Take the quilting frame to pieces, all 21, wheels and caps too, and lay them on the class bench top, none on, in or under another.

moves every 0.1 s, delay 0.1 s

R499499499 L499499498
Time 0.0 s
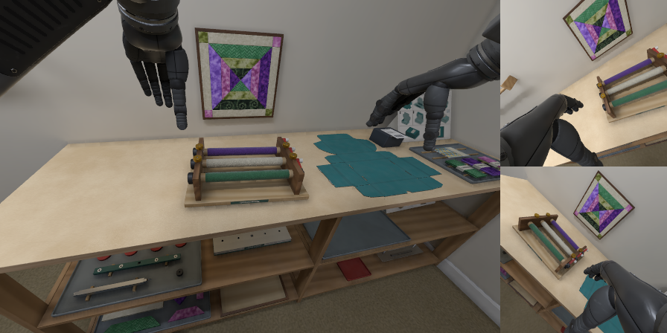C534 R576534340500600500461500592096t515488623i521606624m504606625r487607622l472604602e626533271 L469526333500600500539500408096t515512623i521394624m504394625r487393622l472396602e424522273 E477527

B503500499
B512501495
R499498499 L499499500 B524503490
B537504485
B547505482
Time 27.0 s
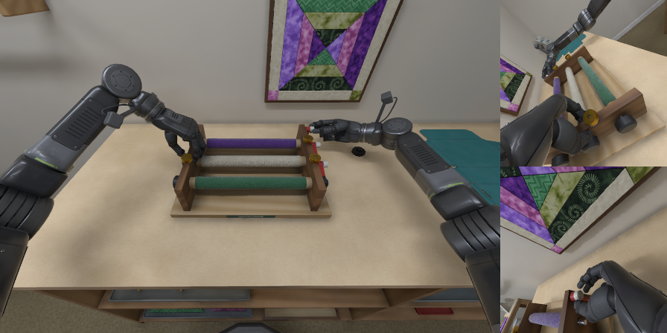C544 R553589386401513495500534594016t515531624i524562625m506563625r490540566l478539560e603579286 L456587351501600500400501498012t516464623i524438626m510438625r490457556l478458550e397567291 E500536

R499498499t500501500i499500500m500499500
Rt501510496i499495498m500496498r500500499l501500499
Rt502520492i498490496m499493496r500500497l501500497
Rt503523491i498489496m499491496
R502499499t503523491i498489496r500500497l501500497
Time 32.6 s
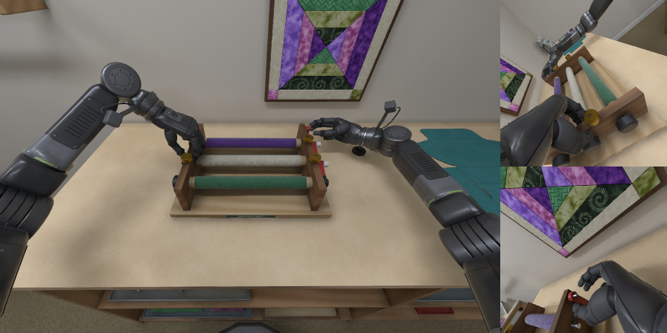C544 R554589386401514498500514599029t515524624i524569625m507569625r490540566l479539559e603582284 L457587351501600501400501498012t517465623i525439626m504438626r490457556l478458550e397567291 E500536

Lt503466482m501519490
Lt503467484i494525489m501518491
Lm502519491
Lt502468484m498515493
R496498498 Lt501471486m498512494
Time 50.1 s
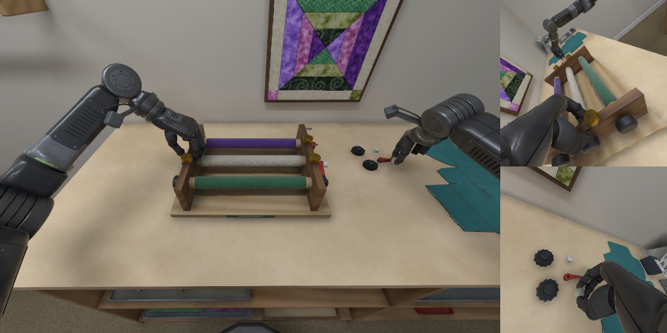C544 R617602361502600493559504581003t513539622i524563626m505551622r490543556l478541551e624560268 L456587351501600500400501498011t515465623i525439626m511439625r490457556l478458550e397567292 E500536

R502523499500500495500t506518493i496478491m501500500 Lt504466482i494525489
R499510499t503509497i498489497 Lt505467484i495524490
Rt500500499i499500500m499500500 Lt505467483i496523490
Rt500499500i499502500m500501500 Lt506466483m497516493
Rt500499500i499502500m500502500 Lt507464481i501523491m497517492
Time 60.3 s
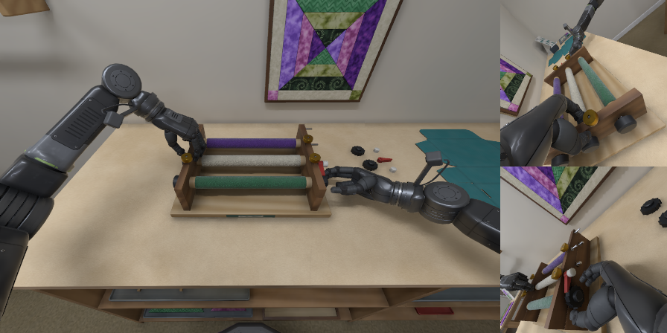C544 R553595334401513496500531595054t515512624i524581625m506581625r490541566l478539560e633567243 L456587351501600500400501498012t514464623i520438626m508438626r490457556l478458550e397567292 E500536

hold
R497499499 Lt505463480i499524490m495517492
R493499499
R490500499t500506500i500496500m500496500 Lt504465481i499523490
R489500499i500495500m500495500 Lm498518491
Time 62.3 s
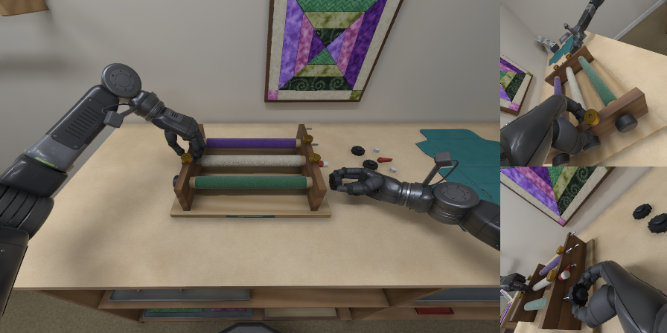C544 R562596334402518497502532595034t515521624i524572625m506570624r490541558l479539553e634565239 L456587352501600501400501497011t517465623i525439626m511438626r490457556l478458551e397567292 E500536

R538495507497503474500t501518496r499501498 Lt504465481i495524489m495515493
R530496508496504467500t502526493i499485496m500489496l500501499 Lt505466483i494524490m498517492
R527496510495504462500t504537487i498479494m499484494r500502499 Lt505467484i495523491
R528497512495505459500t505540484i498478493m499482493l500501499 Lt507464480m498519491
R530498514495506456500t505541484i497477493m499481493r500501500l500501500 Lt507460476i502525489m498521489
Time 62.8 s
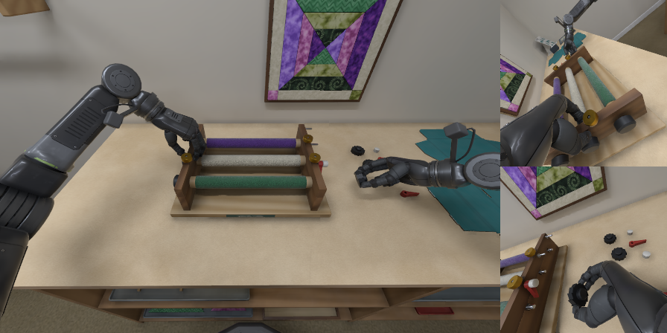C544 R581597339427568499527530592033t515522624i524571625m506570624r490543556l478541551e634559242 L456587351501600500400501498012t514465623i518438626m507438626r490457556l478458551e397567292 E500536

R531498516495506453500t505539485
R531500516494506452500t504536487i497479494m500483494 Lt507460476
R530504515494506453500t503531490i498483496m500486496 Lt505461478m495518492
R524512512495505459500t502524494i498487497m500490497 Lt504462479m495517492
R515525507496503472500t502517496i499490498m499493498r500500499 Lt504464480i497524490
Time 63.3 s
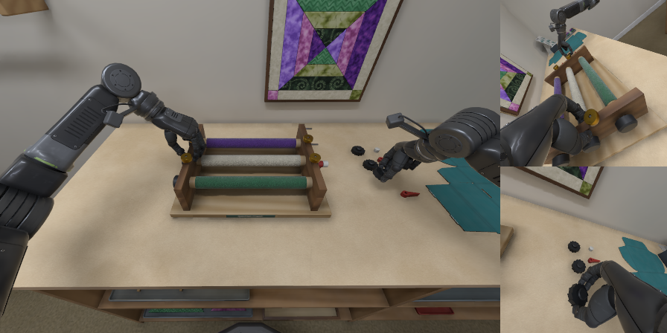C544 R600600346495600495552507585034t515522624i524571626m507570625r490543556l478542551e628563259 L456587351501600501400501498012t516465623i523439626m510438626r490457556l478458551e397567291 E500536

R507532503498501484500t501512497i499492498m499495498e493509511 Lt504465481i497523490
R502526500499500493500t501509499i499494499m500497499
R499513499500499497500t501505499i500497499m500498499 Lt505464481
Rt500502500i500499500m500499500 Lt507461478i501525490m497520490
Rt500501500i500501500m500501500 Lt507459476i502526489m497522489
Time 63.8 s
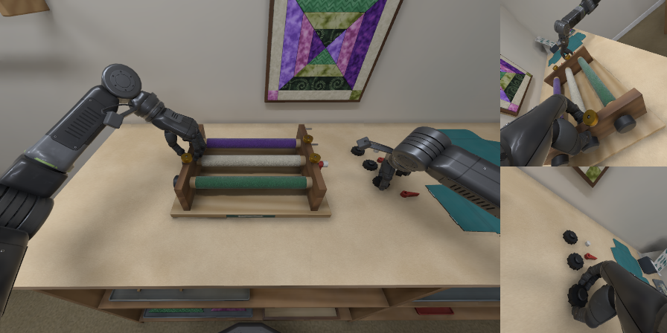C544 R603610348510599494554500584036t515519624i524571625m506570625r490543555l478542551e627566262 L456587352501600500400501498012t514464623i520438626m508438626r490457556l478458551e397567292 E500536

Rt500499500i500502500m500502500
Ri500503500m500503500 Lt506461478m497520490
Rt500499499i500504500m500503500 Lt506463479i500524490m496519491
Rt500495499i500509500m500507500r500498502l500499502
Rt501490500i500516500m500510500r500498506l501498503 Lt506464481
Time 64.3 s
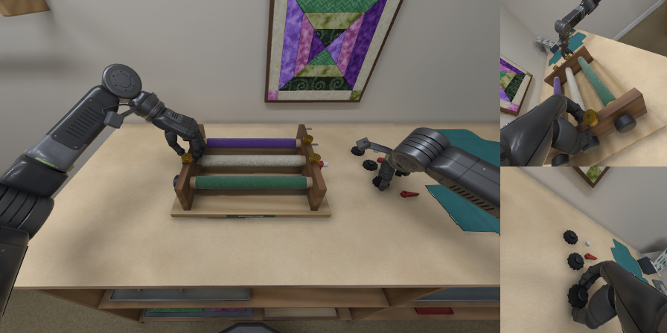C544 R603610348510599494553500585040t515517624i523572625m506573625r490543555l478542551e627566262 L456587352501600500400501498011t515465623i527439627m509438626r490457556l478458551e397567292 E500536

Rt501492500i500517500m500509500r500499504l501498506 Lt505466482m497517491
Rt500496500i501514500r500501505l500500504 Lt504468485m497515493
Ri501508500r500499505l500500502 Lt504471487i488522491m497514494
Rt500501500r500499505l500500502 Lt504472487m498513494
Ri500502500 Lt505472488i492521491
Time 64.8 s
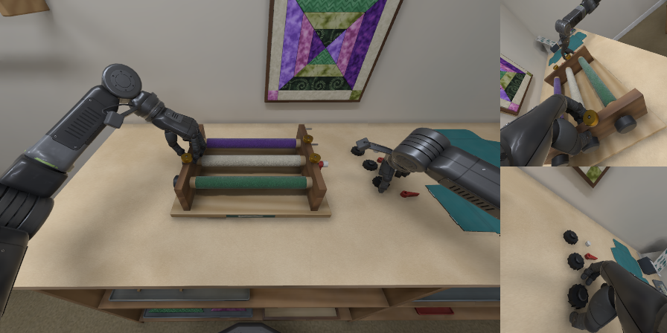C544 R603610348510599494553500585062t515509624i524590625m506583625r490541564l478540557e627566262 L456587351501600500400501497012t514465623i524439627m507438626r490457556l478458551e397567292 E500536

Ri500499500 Lt507467484i500521492m499517492
Ri500498500l501500501 Lt508459476i499526489m498521489
Ri500498500 Li495526488
Ri500497500 Lt506461477m496519491
R498499498i500496501l500499501 Lt505463480i494525489m496517492
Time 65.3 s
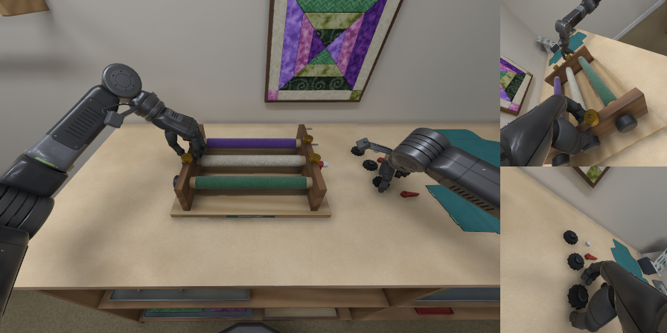C544 R603610348511599494553499585061t515510624i524589625m506583625r490540566l479540559e627566262 L456587352501600501400501498011t516465623i526439626m510438625r490457556l478458551e397567292 E500536

R498492498i500495501 Lt505465481
R498483498499500502500t500502500i500496500m500499500 Lt505466482i493524489
R493472498500499510500t500508500i500493500m500493500 Lt505467484i493523490m497515493
R486465497502498520500t500513500i500489500m500488500 Lt505468485i495522491m497514494
R477469496504496533500i500488500m500488500 Lt506465482m497516493
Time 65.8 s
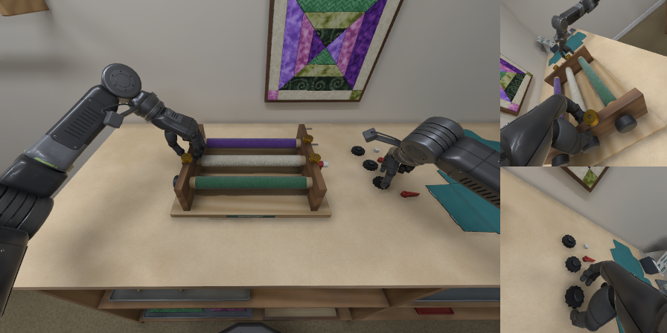C544 R601603347502600494553505585051t515514624i524581625m506579625r490540566l478539559e627565262 L456587351501600501400501498012t515465623i522439626m508438626r490457556l478458551e397567292 E500536

R470479495505495544500t500509500i500489500m500495500 Lm497517492
R466485495505494550500t500501500i500494500m500495500
R464486496505495552500t500501500i500496500 Lt506464480i499523490m498518491
R463487496506495552500m500499500e506504479 Lt507463479i499524490m499520490
R462489496506495553500t501513497i499493498m500495498r500500499l500501499 Lt507462479
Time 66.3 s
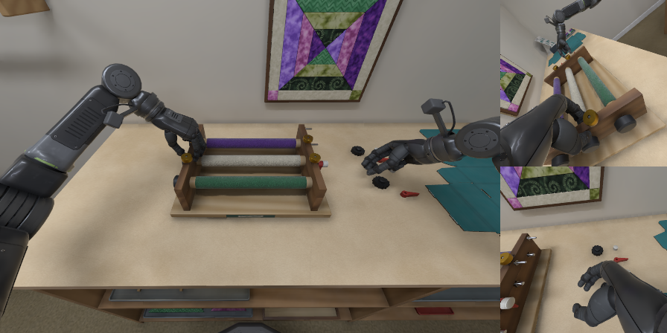C544 R582592346431572498529531590030t515523624i524568625m506568625r490540566l478539559e632563251 L456587351501600500400501498012t515465623i521438626m508438626r490457556l478458551e397567292 E500536

R458492497506496547500t500502500i500499500m500499500r500500501l501500500 Lm497519491
R452496497504497540500t501509498i500495499m500494499r500500499l501500499 Lm496518492
R455498497503498527500t499495502i501504501m500502501r500500501l500500501 Lt507463480
R466500498501499513500
R481500499i500504501 Lt507462479m497519491
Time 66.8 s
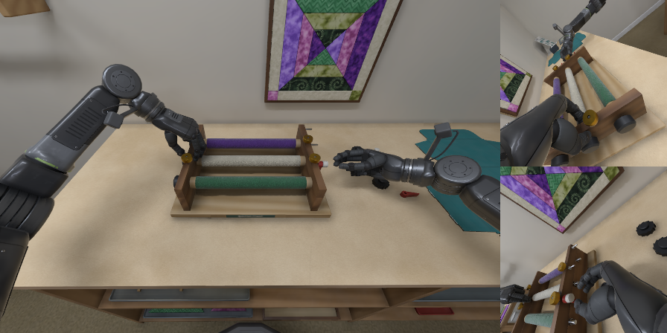C544 R559588345401514496501534594024t515528624i524567625m506567625r490540566l478539560e630574248 L456587351501600500400501498012t514465623i518438626m508438626r490457556l478458551e397567292 E500536

R491501499500500501500
R498499499 Lt507461478m498520490
Lt508460477i502525490m498521489
R499499499
R497499499
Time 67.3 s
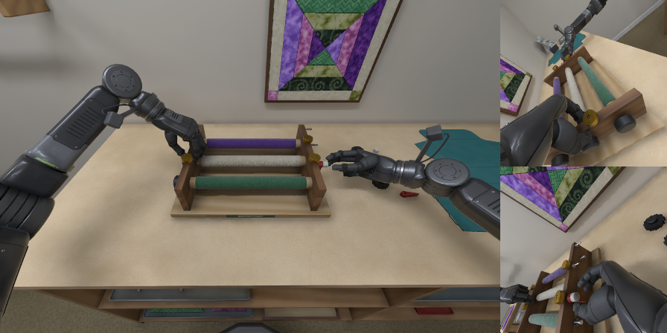C544 R557588345401513496500534594027t515526625i524568626m506568625r490540566l478539560e630575249 L456587352501600500400501498011t515465623i529439627m499438625r490457556l478458551e397567292 E500536

R493499498 Lt506462479i491525488m505523487
R489500498t500507500i500494500m500496500 Lt505464481
R488500498m500495500 Lt504466482i491524489m504521489
R490500499t500507500i500494500m500492500 Lt505466483i497522491m499516492
Rt500506500i500494500m500495500 Lt506463480m499518492
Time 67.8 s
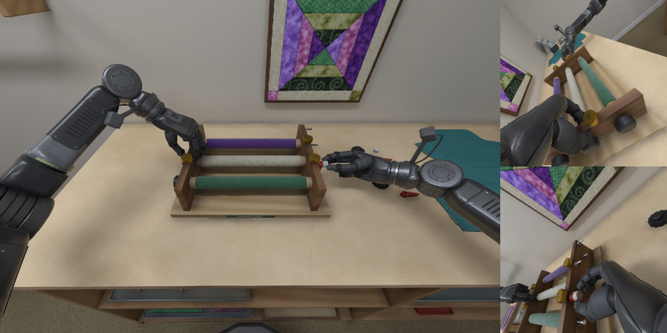C544 R553589344401513496500534594016t515532625i524562626m506563625r490540566l478539560e629576250 L456587351501600500400501498012t513465623i518439626m505438625r490457556l478458551e397567292 E500536

Rt500500499m500495500 Lt507458475i501525489m500522488
Rt501508497i499496498m500498498r500500499l501500499 Lt506459476i496526488m499521490
Rt502520493i498492497m500494497r500500497l501500497 Lt504462479m497518492
Rt503530488i498488495m499490495 Lt503465481i492524489m495514494
R500499499i498487495r500500497l501500497 Lt503468484i494522491m495512495
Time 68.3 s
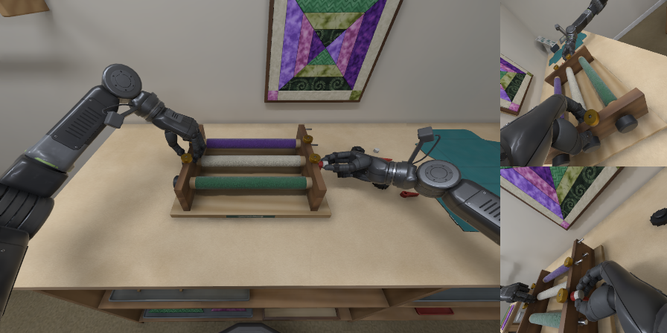C544 R552589344401513496500534594009t514534624i524560626m506557623r490540564l479539557e629576250 L456587352501600501400501497012t515465623i525439626m508438626r490457556l478458551e397567292 E500536

R502499500t504527489i498485494r500500497l501500497 Lt504469485i495521491m497514494
R506499500r500500497 Lt505468484m498515493
R509499500i497485494r500500497l500500498 Li495522491
R515499500r500500497l500500498 Lt505467483i495523490m499517492
R521499500e503495495 Lt506465481i495524489
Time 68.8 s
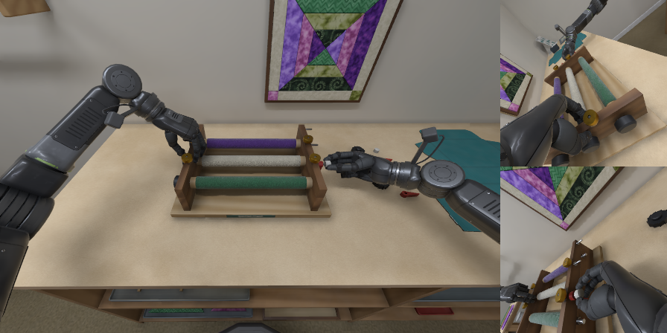C544 R555589344401513496500534594005t513537623i525561626m505554623r490540560l479539554e629576249 L456587352501600500400501498012t515465623i525439626m507438626r490457556l478458551e397567292 E500536

R530498500500500497500t505523490i495481492r500501497l500501498e505490493 Lt506464481i496524490
R541499500499501492500 Lt507460477m497519491
R549500500498502482500 Lt507459475i499526489m497520490
R552501501496504467500 Lt505460477i496526488m496518491
R551501502494506456500m501496498r499501499l500501499 Lt504462479m495516493
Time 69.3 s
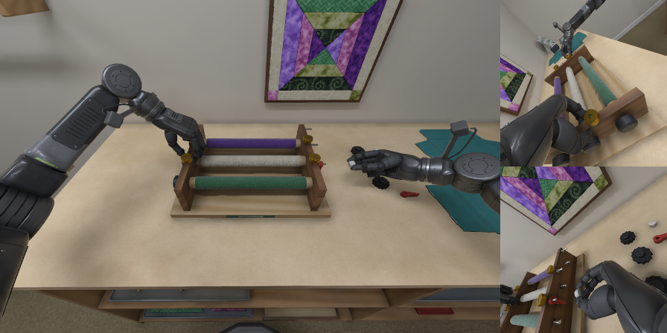C544 R577591344407537498512536593004t514538623i524562626m505553622r491541557l479540552e633567245 L456587352501600501400501497011t516465623i525439626m511438625r490457556l478458551e396567292 E500536

R550502504493507451500 Lt504464481i495524490m495515494
R549504505493508450500 Lt505465481i497523490m497516492
R548506506493508450500t506522490i496479491m500498499r500502499l500501500 Lm497517492
R547507506493507450500t507521491m500500501
R544512506493507452500 Lt507460477i501525490m497519491
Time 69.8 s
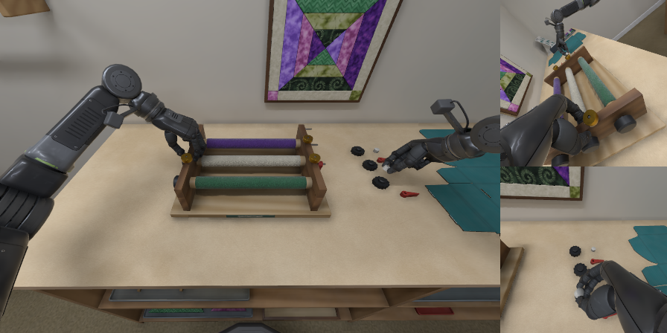C544 R603595347458591498547523585003t513539623i524563626m506551621r490543556l478542551e632562250 L456587351501600500400501498012t514465623i518438626m507438626r490457556l478458551e397567292 E500536

R537519506494506458500 Lt508458475i501526489m498522489
R523530504496504471500i496481493 Lt508458474m499523488
R512534502498501484500t507519492i497482493m500501500
R503527499499500493500t507518493m500502501 Lt507459475i495527487m500522488
R500513499t504511496i498489496m500501500 Lt506461478i493526488m500521489
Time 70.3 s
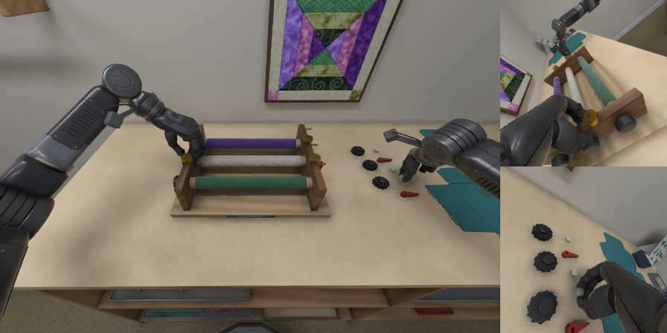C544 R619608349508599492559501581003t514539623i525563626m506551622r490543556l478542551e628565258 L456587351501600500400501498011t515465623i526439626m504438625r490457556l478458551e397567292 E500536

Rt500502500i498498500m500499500 Lt506463479
R498502499t500499500i499501500m500500499 Lt506464480i495525489m500519490
Rt500499499i499502500m500502500 Lt505466482i495523490m496514494
Rt500499499i499503500m500503501 Lt504467484m495513495
Rt500499499i499504500m500504501 Lt504469485i495522491m496512495
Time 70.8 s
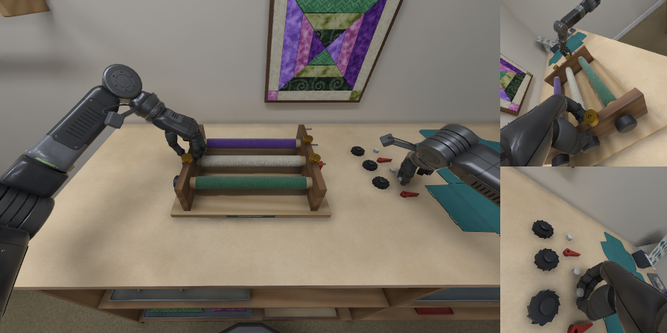C544 R619610349510599493559500581007t513536623i524564626m505552621r490543556l478542551e629566258 L456587352501600500400501498012t514465623i523438626m508438626r490457556l478458551e397567292 E500536

Rt501492501i499508500m500513503r500498502l500499502 Lt505468484i497522491m497515493
Rt502490501i500509500m501515503r500499504l500499503 Lt506468484m498516493
Rr500498507l501498505 Lt506467483i495523490
Rt501496501i501508501l500499503 Lt506465481i495524489m498518491
Rm500501501r500500504l501498503 Lt507464480
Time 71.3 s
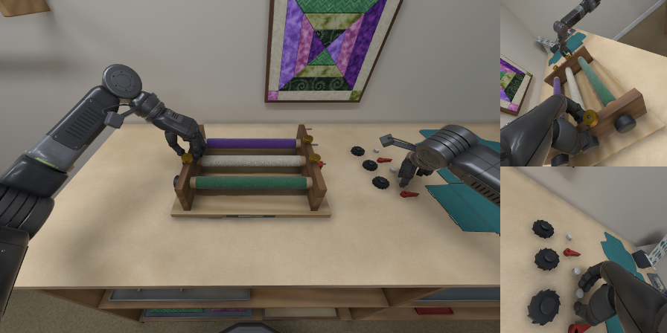C544 R619610349510599493559500581027t515526624i523569625m506567624r490541561l478540555e629566259 L456587352501600500400501498012t514464623i522438626m507438626r490457556l478458551e397567292 E500536

Rr500500502l501499503 Lt508461477i499525489m498521489
Rm500500501r500500502l501499503 Lt509459475i500526489m499522489
Lt509458474i498527488m500524487
Rr500500502l500500501 Li494529486m504526485
Ri501504501r500499501l500500501 Lt505463479i494525489m503525486
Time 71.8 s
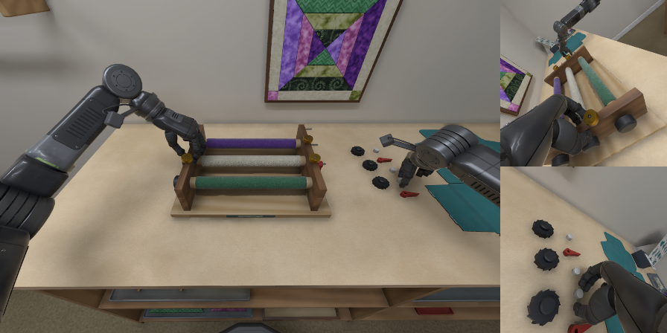C544 R619610349510599493559500581028t515526624i523570625m506568626r490541565l479539559e628566258 L456587352501600501400501498011t516464623i526439626m505438626r490457556l478458551e397567292 E500536

R498493498e501495500 Lt501483494i497511497m499510496
R497482498500500501500t500499500i501505501m500501500 Lt500501500i501500500m497500500
R487471498502497510500i500501500 Lt500501500i501499500m497499500
R474466497505494521500i499496500 L499500498t500501500i501499500m498499500
R460471494509491535500i499494500 Lt500502499i500499499m499498499
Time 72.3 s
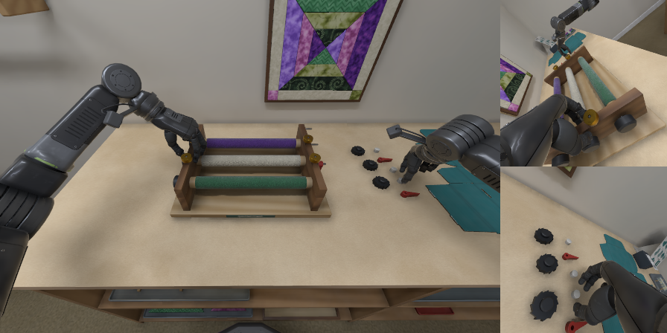C544 R616603349501600494557504582031t514525624i524574626m506568626r490540566l479539560e629563257 L456587351501600500400501498016t515467623i526436627m502436626r490457556l478458551e397567292 E500536

R449481493511489544500 Lt500505500i500496499m499497499
R442487492512487550500 L500499499t500511500i499490498m501490499r500501502l500500503
R440489493513487552500 Lt500511501i498489499m503489500r500502506l501502505
R443489495513488550500 L501499500i499494500m503494500r500502504l501502506
R447491496512490546500 Li499499500m503500500r500503504l500501503
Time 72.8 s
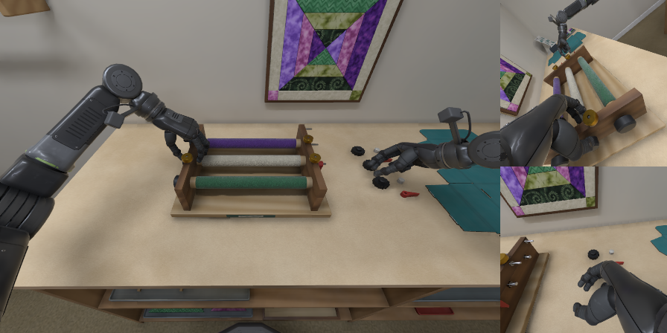C544 R584593346425566504524521595029t515525624i523569626m506569626r490540566l479539560e634562244 L457587352501600500400501498039t515478624i524425625m504425625r490459561l479460556e397567292 E500536

R446493497511491543500e496523501 L500499499r500502503l500500502
R442497497509492537500 Lr500501503l500500502
R443499497507494529500
R455501498504496517500 L500499499r500500502
R472500498 Lr500499502l500501501
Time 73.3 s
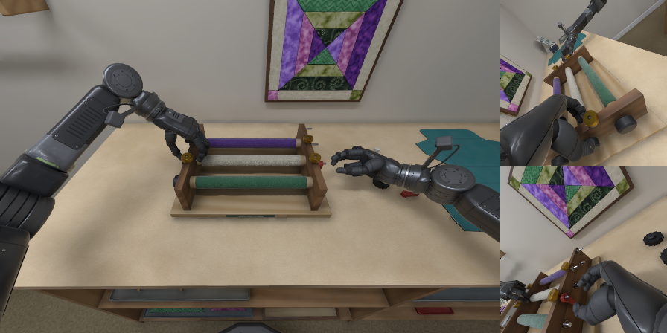C544 R558589344401517499502515599029t515525624i523569626m506569626r490540566l479539560e631574246 L457587351501600500400501498038t515480624i524426625m506426625r490461564l478460558e397567292 E500536

R487500498
hold
hold
hold
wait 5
R495499499
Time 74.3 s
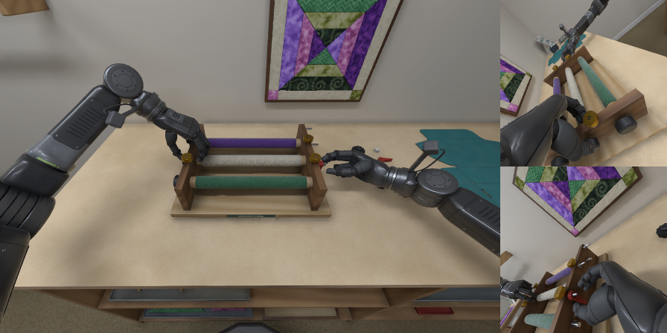C544 R553590344401514498500514599029t515525624i523569626m506569626r490540566l479539560e629578248 L457587351501600500400501498038t515480624i524426625m506426625r490460566l478461559e397567292 E500536

R491500499t500503500i500495500m500497500
R488500499t500505500i500493500m500494500
R489500499t500507500i500493500m500492500
R493499499i500493500
R497499499t500504500m500494500
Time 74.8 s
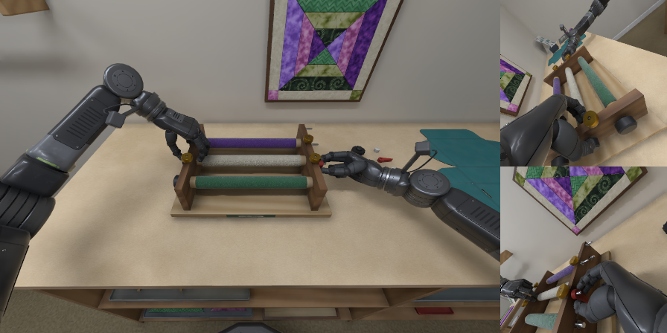C544 R549590344401514498500514599016t515530624i523562626m506562626r490540566l479539560e629579249 L457587351501600500400501498038t515480624i524426625m506426625r490460566l478461559e397567292 E500536

Rt500504500i500496499
Rt500501500i500496499m500499500
Rt501504498i500495498m500499498r500500499l500500499
Rt501508497i499493498m500497498r500500497l501500497
Rt501510497i498492498m500496498
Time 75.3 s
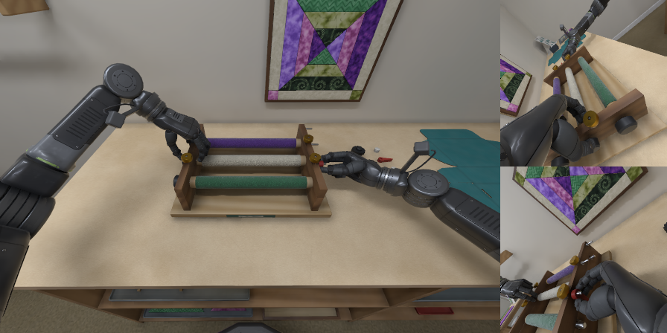C544 R549590344401514498500514599010t515533624i524559626m506558625r490540565l479539559e628579249 L457587351501600500400501498038t515480624i524426625m506426625r490460566l478461559e397567292 E500536

Rr500500497l501501497
R502499499i498492497r500500497l501500497
R504499499l500500498
R508499499i499491497m499496499r500500497l500500498
R511498498t502510497i499492497r500500497l500500498
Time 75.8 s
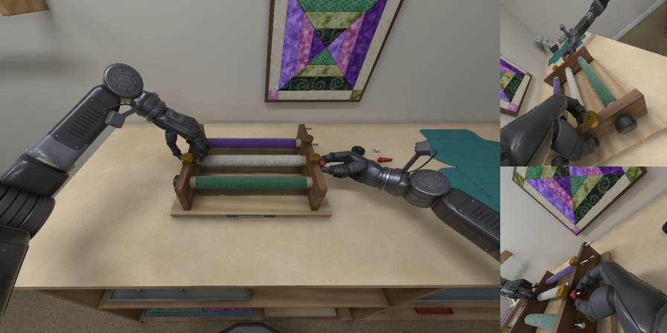C544 R551590344401514498500514599008t514534624i524558626m506557625r490540560l479539554e629579249 L457587351501600500400501498038t515480624i524426625m506426625r490460566l478461559e397567292 E500536

R518498498l500501498
R526499498500500499500i498491497m500496498r500501498l500501498
R537499496500500493500t502511497
R545499493500500485500l500501499
R544499488500501471500r499501499l500501499
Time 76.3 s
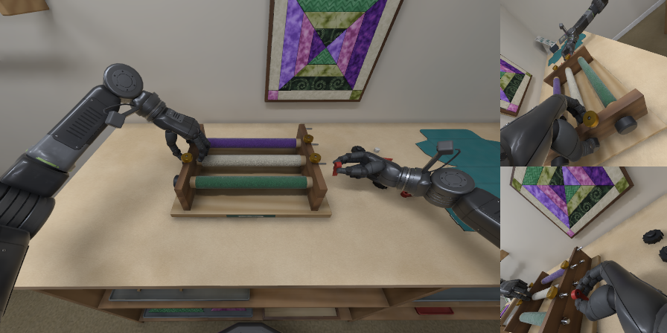C544 R566591343403523498502514599008t514534624i524558626m506556624r491541557l479540552e632574243 L457587351501600500400501498038t515480624i524426625m506426625r490460566l478461559e397567292 E500536

R540500482499501459500t502513496
R536501479498501452500r500501499l500501499
R535502479498502450500r500502499
R534503480498502450500
R533505480498502450500
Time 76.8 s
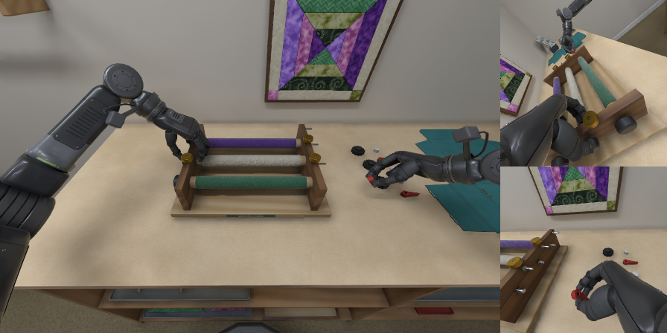C544 R585594335441581499514511598008t514534624i524558626m506556624r490542556l478542551e636558237 L457587351501600500400501498038t515480624i524426625m506426625r490460566l478461559e397567292 E500536

R531509481498502452500
R527515483499501457500
R519526487499500468500
R510534492499500481500
R503529496499500491500
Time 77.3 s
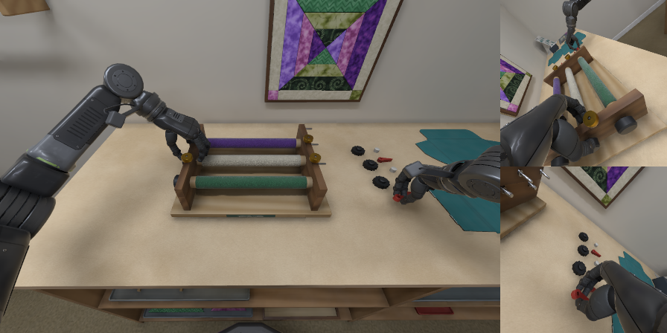C544 R602604327507600498521501598008t514534624i524558626m506556624r490543556l478542551e636557237 L457587351501600500400501498038t515480624i524426625m506426625r490460566l478461559e397567292 E500536

R500518498t502509497i499493497m500497498
Rt501503499i500498499m500499499
Rt500499500i500501500m500501500
Rt500499500i500502500m500502500
Rt500499500i500503500m500502500
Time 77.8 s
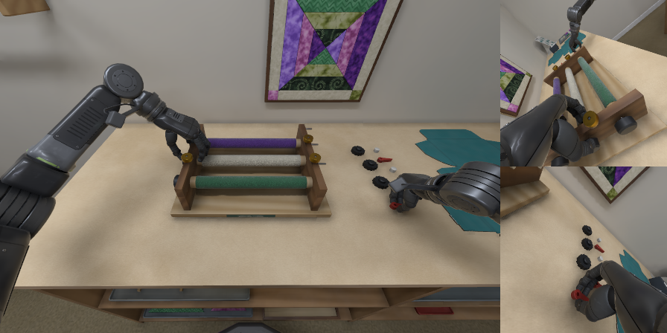C544 R603610326512599498521500598011t514532624i523558625m506557624r490543556l478542551e636559237 L457587352501600500400501498038t515480624i524426625m506426625r490460566l478461559e397567292 E500536

Rt500498499i500504500m500503500
Rt501495500i500509501m500507501r500499501l500499501
Rt501492500i500514501m500510501r500499502
Rt501495501i500515501r500498506l500499504
Ri501513500r500499504l501497505
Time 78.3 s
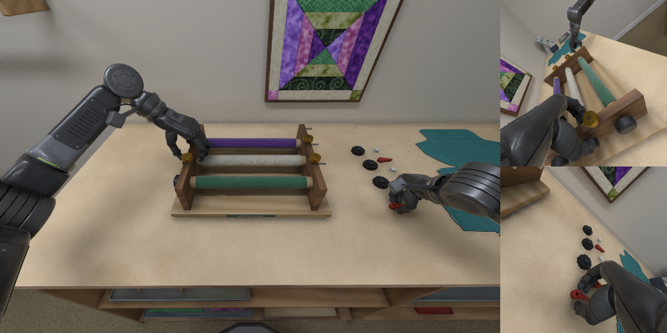C544 R602610326512599498521500598024t515526624i523565625m506566625r490542557l478541552e636559237 L457587352501600500400501498038t515480624i524426625m506426625r490460566l478461559e397567292 E500536

Rl501499506
Ri501506501r500498503
Ri501503501r500498503l500501503
Rt500502500i500505501r500500504l500500502
Rt500500499i500497501r500501503
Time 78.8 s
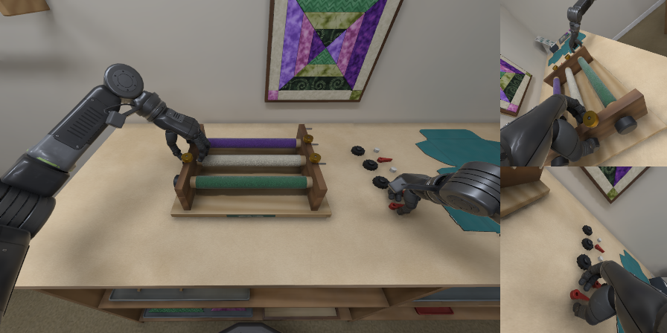C544 R603610326512599498521500598031t515525625i524573625m506569625r490539564l478540558e636559238 L457587352501600500400501498038t515480624i524426625m506426625r490460566l478461559e398567292 E500536

Rt500499500i500496501
R499496499t500499500i500495500 L499497499
R499486498i500495500 L500495499
R499466498500503501500 L500491499
R499444499501510500500i500499500 L499486499
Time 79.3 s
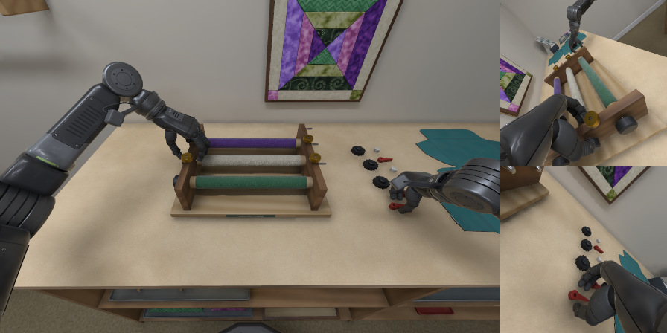C544 R602606326512599497522500598029t515525624i524568626m506569625r490540566l478539559e635558237 L457586351501600500400501498038t515480624i524426625m506426625r490460566l478461559e397567292 E500536

R497431500501518500500i500501500 L499480499
R492428502501525501500 L499476499500501500500
R488440503501526501500 L499477499500502500500
R483463504501522501500e482502549 L499483498500503500500
R481483504501517500500e487486533 L499490497500504500500
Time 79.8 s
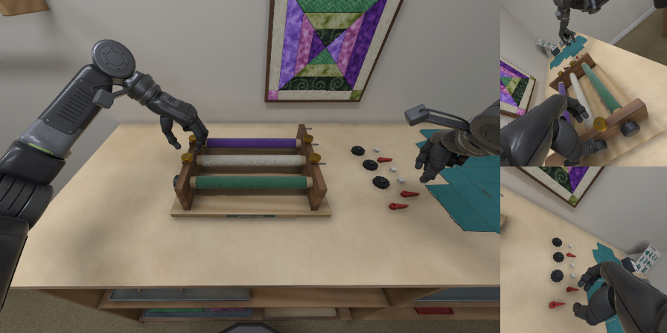C544 R599576327509600496554498584029t515525624i524569626m506569625r490540566l478539559e631562253 L457576351501600500400501500038t515480624i524426625m506426625r490460566l478461559e399562294 E500536

R480490504501515500500e492469522 L499491497500504500500
R480490504501515500500e492459519 L499491497500503500500
R481490505501515501500e490456517 L500491497500503500500
R480490506501516501500t500498500i500502500m500503500e486455518 L500491497500504500500
R472493508501520501500t500495500i500505500m500505500e478451525 L499492496500506500500
